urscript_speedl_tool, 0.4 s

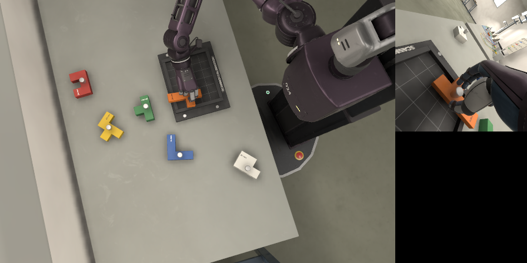R -30 1079 318, -10 98 -18, 42 -12 -90, 33, tips 12 17 104, 18 62 105, 4 62 105, -7 27 57, -16 28 52. Base. Camera 1130, 0 99 16, 100 0 0

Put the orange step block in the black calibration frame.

speedl(in_tool([0.000, 0.000, 0.000, 0.00, 0.00, 0.00]), a=5)
rq_move(234)
set_thumb([0.003, 0.046, -0.004])
set_index([0.003, -0.031, -0.005])
set_middle([-0.001, -0.028, -0.007])
set_ring([0.000, 0.000, 0.000])
set_little([0.000, 0.000, 0.000])
set_base([0.000, 0.000, 0.000])
